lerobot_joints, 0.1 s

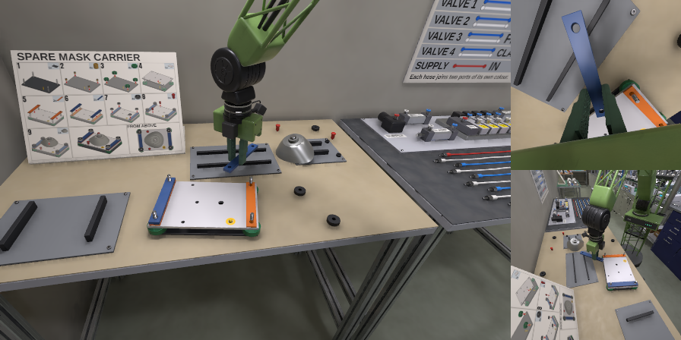R joints -1 44 99 -1 37 80, 885 11 58, 0 -1 -100, -98 -20 0, 21. Torso joints 641. Base. Camera 500 435 446, 49 -65 -58, -77 -64 6
{"j1.pos": -0.9, "j2.pos": 43.7, "j3.pos": 99.1, "j4.pos": -0.6, "j5.pos": 37.3, "j6.pos": 79.7, "grip.pos": 20, "t1.pos": 641.0, "forward.pos": 0.0, "left.pos": 0.0, "turn_left.pos": 0.0}

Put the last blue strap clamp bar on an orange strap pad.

{"j1.pos": -2.9, "j2.pos": 41.7, "j3.pos": 102.9, "j4.pos": -0.2, "j5.pos": 35.9, "j6.pos": 73.6, "grip.pos": 0, "t1.pos": 641.0, "forward.pos": 0.0, "left.pos": 0.0, "turn_left.pos": 0.0}
